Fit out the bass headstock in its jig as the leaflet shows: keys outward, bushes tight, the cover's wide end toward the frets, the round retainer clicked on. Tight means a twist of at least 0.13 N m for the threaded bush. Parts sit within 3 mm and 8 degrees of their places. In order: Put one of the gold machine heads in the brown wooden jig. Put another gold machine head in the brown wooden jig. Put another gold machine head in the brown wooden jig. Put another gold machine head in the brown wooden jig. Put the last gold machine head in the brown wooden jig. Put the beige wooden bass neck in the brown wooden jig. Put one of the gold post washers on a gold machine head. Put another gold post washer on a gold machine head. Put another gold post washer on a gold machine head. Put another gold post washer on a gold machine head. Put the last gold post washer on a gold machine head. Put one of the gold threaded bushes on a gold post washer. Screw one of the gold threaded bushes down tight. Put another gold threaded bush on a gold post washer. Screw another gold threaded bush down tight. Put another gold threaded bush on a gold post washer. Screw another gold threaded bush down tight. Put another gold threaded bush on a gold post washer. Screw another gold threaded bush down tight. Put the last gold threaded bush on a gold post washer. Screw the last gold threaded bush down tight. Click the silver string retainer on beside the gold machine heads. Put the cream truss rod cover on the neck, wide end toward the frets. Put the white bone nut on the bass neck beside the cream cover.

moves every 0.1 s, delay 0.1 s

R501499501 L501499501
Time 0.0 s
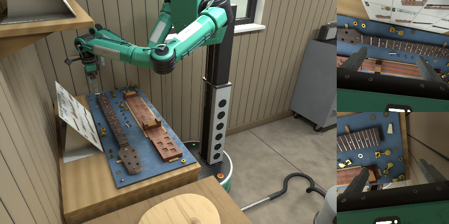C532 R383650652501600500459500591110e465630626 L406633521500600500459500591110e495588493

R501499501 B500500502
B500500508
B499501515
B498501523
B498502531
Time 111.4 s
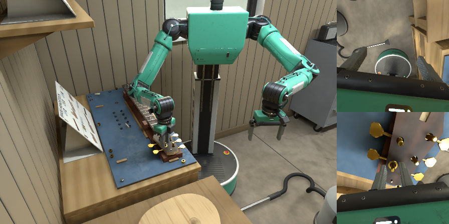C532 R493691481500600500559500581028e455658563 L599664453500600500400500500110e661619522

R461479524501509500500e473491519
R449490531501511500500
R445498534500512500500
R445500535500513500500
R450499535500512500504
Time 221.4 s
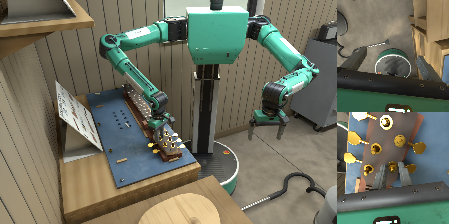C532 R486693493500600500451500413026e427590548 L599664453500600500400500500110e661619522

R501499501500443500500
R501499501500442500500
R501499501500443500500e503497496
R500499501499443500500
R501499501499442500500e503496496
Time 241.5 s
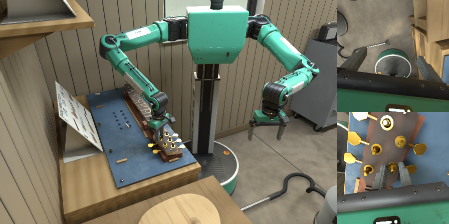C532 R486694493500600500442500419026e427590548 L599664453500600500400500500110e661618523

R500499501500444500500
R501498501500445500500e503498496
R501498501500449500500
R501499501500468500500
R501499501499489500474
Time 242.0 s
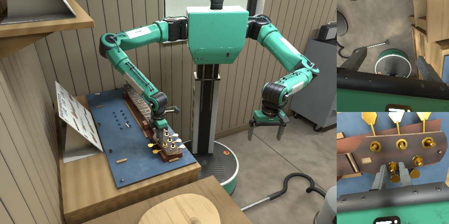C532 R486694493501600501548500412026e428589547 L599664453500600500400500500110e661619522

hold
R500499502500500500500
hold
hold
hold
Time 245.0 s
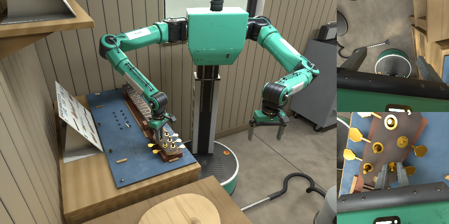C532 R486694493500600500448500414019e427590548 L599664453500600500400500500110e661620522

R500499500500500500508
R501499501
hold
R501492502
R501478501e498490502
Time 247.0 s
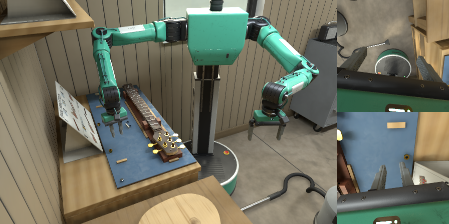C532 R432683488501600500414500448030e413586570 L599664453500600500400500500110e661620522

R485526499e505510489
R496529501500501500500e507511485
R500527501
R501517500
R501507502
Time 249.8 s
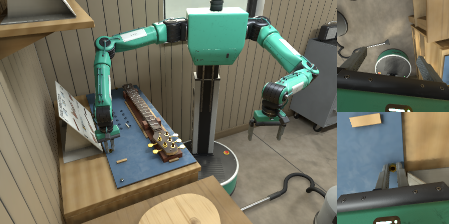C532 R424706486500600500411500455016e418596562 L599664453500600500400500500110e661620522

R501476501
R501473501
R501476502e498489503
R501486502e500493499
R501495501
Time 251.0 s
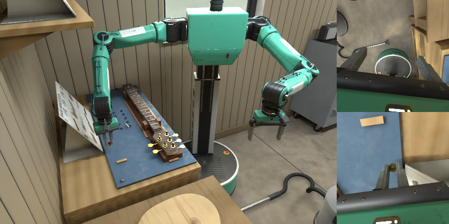C532 R424695486500600500411500455016e415590566 L599664453500600500400500500110e661620522

hold
hold
R501485501
R503471501499497500500
R511468500500488500500
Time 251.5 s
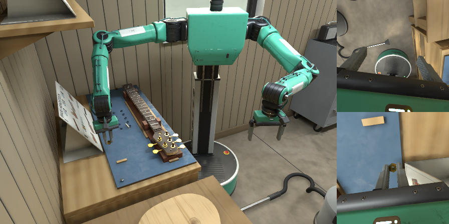C532 R424691487500600500411500454016e414590567 L599664453500600500400500500110e661620522

R520474500500479500500
R526485498500471500500
R529495497500466500500e505498487
R531498497501465500500e506498485
R532498498500464500500e507500486
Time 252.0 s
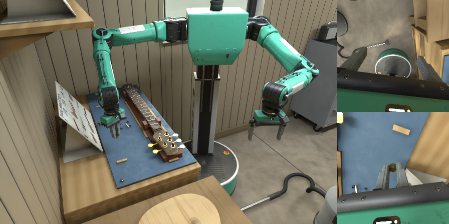C532 R434682486500600499438500422016e414587568 L599664453500600500400500500110e661619522

R532499498500464500500e507501486
R531498498500465500500e508500485
R532498498500464500500e509500483
R532499498500464500500e509499484
R532499498500464500500e510501482
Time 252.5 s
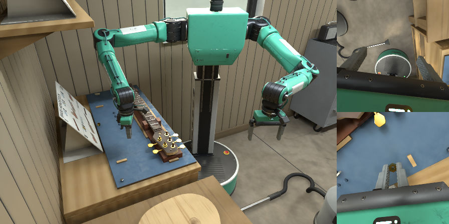C532 R452682484500600500508500400016e417586562 L599664453500600500400500500110e661620522

R531499498499464500500e510499484
R532499498499464500500
R532498498500464500500
R532499498500464500500
R531499498500464500500
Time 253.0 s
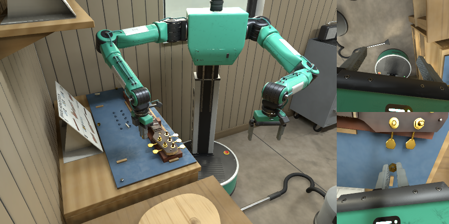C532 R469682483500600500570500428016e422586554 L599664453500600500400500500110e661620522

R531498498500464500500e514500480
R531498498500465500500e516498481
R531499498500464500500e516500480
R531499498500464500500e517500481
R531498497499464500500
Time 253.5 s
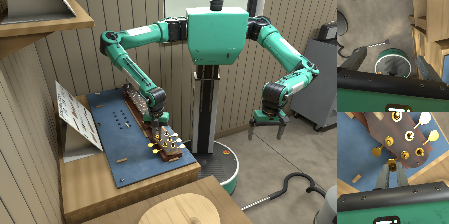C532 R486682481500600501599500490016e430586545 L599664453500600500400500500110e661620522

R531499498499465500500
R529498498500467500500
R525499499500471500500
R517503499500480500500e512502488
R511507500500489500500e511503490
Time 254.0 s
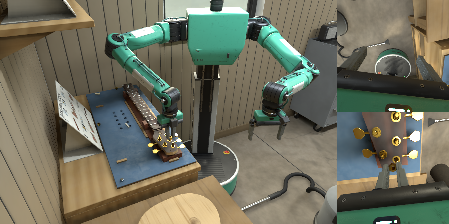C532 R501682480500600500588500548016e438586537 L599664453500600500400500500110e661620522

R505505501500495500500
hold
hold
hold
hold
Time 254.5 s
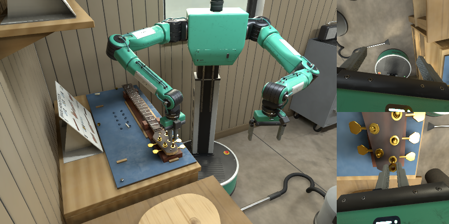C532 R503684480500600501584500554016e440587535 L599664453500600500400500500110e661620522

hold
R500499500
hold
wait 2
R501502501500496500500
R501505501500492500500e506502495
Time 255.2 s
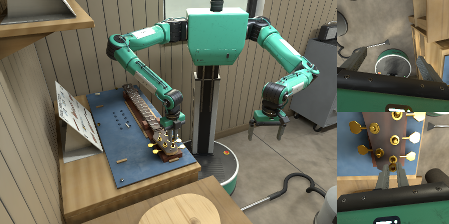C532 R503684480500600501584500554016e440587535 L599664453500600500400500500110e661620522

R501507501500494500500
R501507501
R500510502
R500511501
R500509501
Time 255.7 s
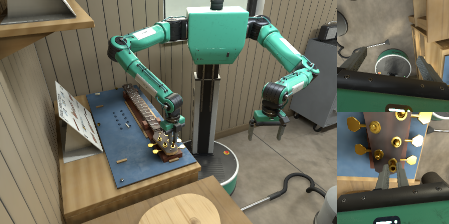C532 R503689480500600501580499560016e441589534 L599664453500600500400500500110e661619522

R500506500
R501505501
R500505501
hold
hold
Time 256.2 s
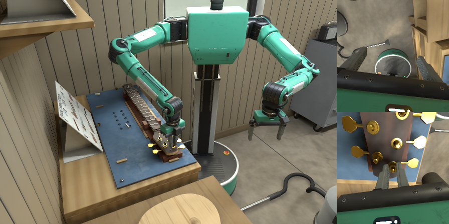C532 R503693480500600501580499560016e442591533 L599664453500600500400500500110e661619522

R500500501499525500500e502500498
R500501501499550500500
R501501501500558500500
R501501501500558500500e503503498
R501501501500559500500
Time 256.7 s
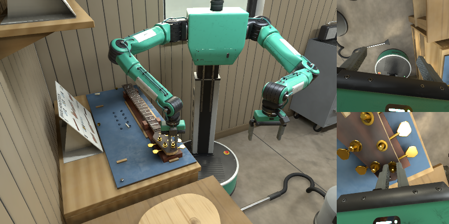C532 R503693480500600500600500495016e442592534 L599664453500600500400500500110e661619522

R501501501500560500500
R501501501500559500500e503504498
R501501501500559500500
R501501500500559500500e502505499
R501501500500559499500e501503499
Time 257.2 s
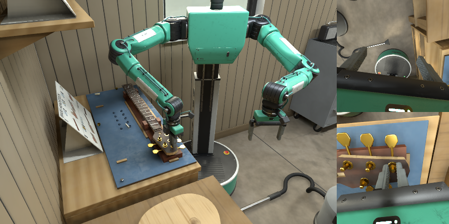C532 R503693480500600500539500408016e442593534 L599664453500600500400500500110e661618522

R501501500499558499500
R501501500499559500500
R500501500500559500500e502505499
R500501500500559499500
R500501500500560500500e502504499
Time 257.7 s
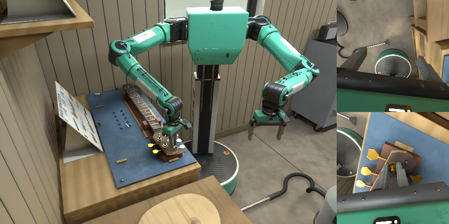C532 R503693480500600500444500417016e441594534 L599664453500600500400500500110e661619522

R500501500499559500500
R500501500499559500500e502505499
R500501500499559499500
R500501500500559499500e502505499
R499501500500559500500
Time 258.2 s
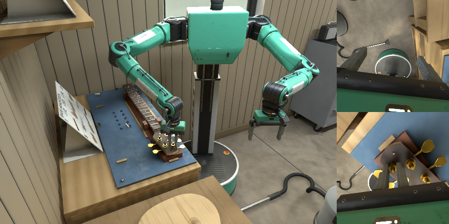C532 R503693480500600500401500514016e441596535 L599664453500600500400500500110e661619522

R499501500499560500500e502505499
R499501500499559500500
R499501501499559500500e501506500
R499501501499559500500
R499501501499559500500e501505500
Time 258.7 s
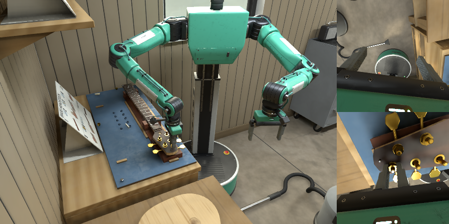C532 R503693480499600500469499595016e440598536 L599664453500600500400500500110e661619522

R499501501499556500500
R499501501499535500500
hold
R499501501500502500500
hold
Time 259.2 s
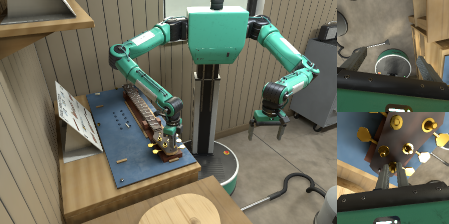C532 R503693480500600500542500591016e440599537 L599664453500600500400500500110e661619522

hold
R500501501500500500515
R499501501500500500510
hold
hold
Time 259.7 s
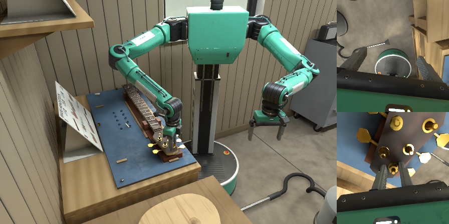C532 R502694480500600501543499591026e440600537 L599664453500600500400500500110e661619522

R502498501499496500500e503496496
R502498501499475500500
R501498501500454501500
R500499500500445501500e504497496
R500499500500442500500
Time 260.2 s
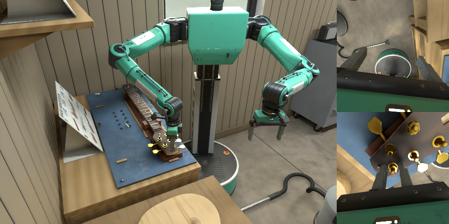C532 R503694480499600500497500600026e440598536 L599664453500600500400500500110e661619522

R501498500500443500500
R501498501500443500500e504496496
R501499501500442501500
R501499501500442501500
R501499501500443500500e503498497
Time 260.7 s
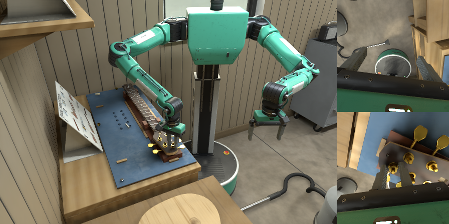C532 R503694479499600499410500543026e440596535 L599664453500600500400500500110e661619522

R501498501500442500500
R501498501500443500500
R500499502500443501500e503497497
R500499502500442501500
R501498501500442501500
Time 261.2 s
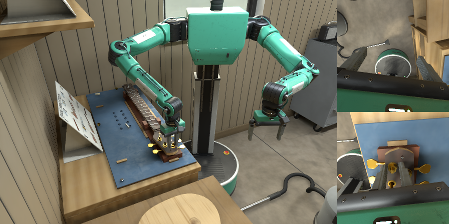C532 R503693479500600499420500440026e441594535 L599664453500600500400500500110e661619522

R501498501500443500500e504500497
R501499501500443500500
R501499502500443500500e504497496
R501499502500442500500
R500498501500442500500
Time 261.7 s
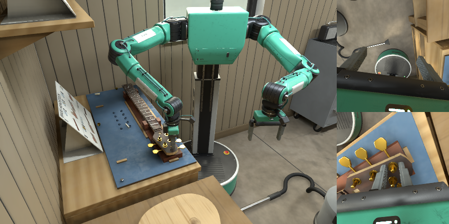C532 R503693480501600500516500401026e441593534 L599664453500600500400500500110e661619522

R500498501500443501500e504499497
R500499501499443500500
R501499501499442500500e504499497
R500500502500443500500
R501498501500447500500e504497496
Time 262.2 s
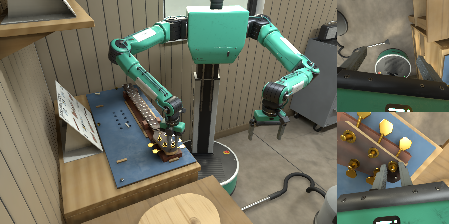C532 R503693480500600500595500469026e442592534 L599664453500600500400500500110e661619523

R500499501500467500500
R501498500500488500474
R500498501
hold
hold
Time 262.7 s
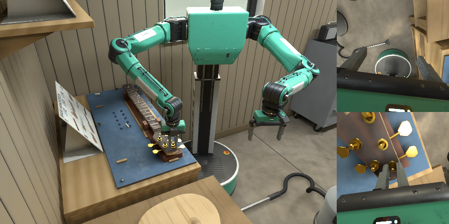C532 R503693479501600501600499509016e442591533 L599664453500600500400500500110e661619522

R500499501500504501500
R500499501500524500500
R500499501500546500500
R500499501500555500500e502503499
R501499501500557500500
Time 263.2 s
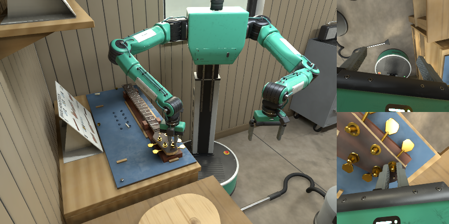C532 R503693479501600501593500463016e441592534 L599664453500600500400500500110e661619522

R501499501500558500500e502501498
R501499501500558500500
R501499501500557500500
R501499501500558500500e502504499
R501499500499557500500
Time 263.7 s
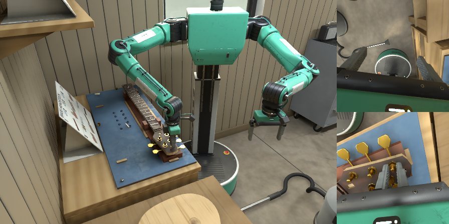C532 R503693480500600500520500402016e441593534 L599664453500600500400500500110e661619522

R501499500499557500500e502503499
R501499500500558500500
R501499499500557500500e502504499
R501499499499557500500
R501499499499557500500e501502499
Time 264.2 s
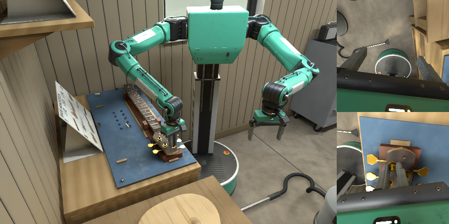C532 R503693480500600501416500445016e441594535 L599664453500600500400500500110e661618523

R500499499499558500500
R500499499499558500500e500502500
R500499499499557500500
R500499499499557500500
R500499499499558500500e501504500
